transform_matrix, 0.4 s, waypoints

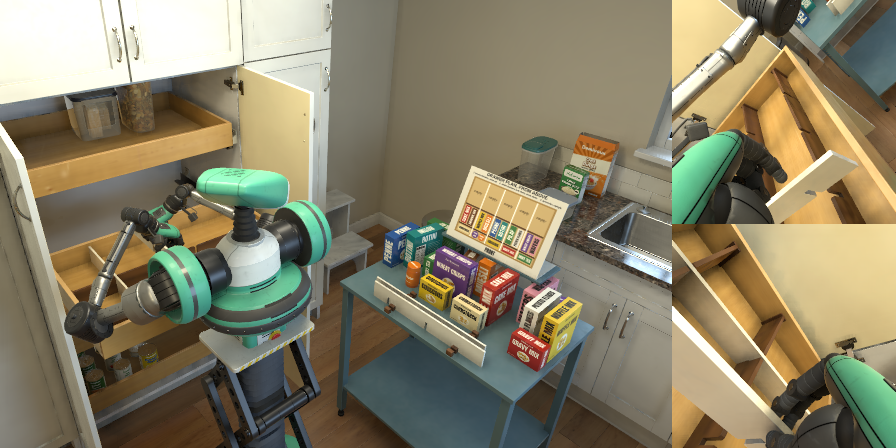R 606 4 1077, 36 4 -93, 1 100 5, 3, tips 15 36 124, 24 53 126, 6 54 125, -10 43 56, -22 42 51. L 393 49 1140, 21 1 -98, -4 100 0, 29, tips 15 -16 124, 15 -77 125, 7 -43 74, -10 -41 66, -21 -39 60. Base. Camera -1058 688 2153, 62 -60 -50, -68 -74 4
right matrix: -0.933 0.013 0.360 0.606 0.029 0.999 0.041 0.004 -0.359 0.048 -0.932 1.077; gripper: 0.003; thumb: 0.015 0.036 0.124; index: 0.024 0.053 0.126; middle: 0.006 0.054 0.125; ring: -0.010 0.043 0.056; little: -0.022 0.042 0.051
left matrix: -0.976 -0.043 0.213 0.393 -0.042 0.999 0.011 0.049 -0.213 0.002 -0.977 1.140; gripper: 0.029; thumb: 0.015 -0.016 0.124; index: 0.015 -0.077 0.125; middle: 0.007 -0.043 0.074; ring: -0.010 -0.041 0.066; little: -0.021 -0.039 0.060
base: 0.000 0.000 0.000

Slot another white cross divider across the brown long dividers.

right matrix: -0.932 0.015 0.361 0.605 0.032 0.999 0.041 0.004 -0.360 0.050 -0.932 1.078; gripper: 0.000; thumb: 0.017 0.054 0.118; index: 0.022 0.044 0.122; middle: 0.006 0.046 0.121; little: -0.021 0.042 0.051
left matrix: -0.976 0.006 0.218 0.392 0.005 1.000 -0.008 0.001 -0.218 -0.007 -0.976 1.114; ring: -0.010 -0.040 0.066; little: -0.021 -0.039 0.059
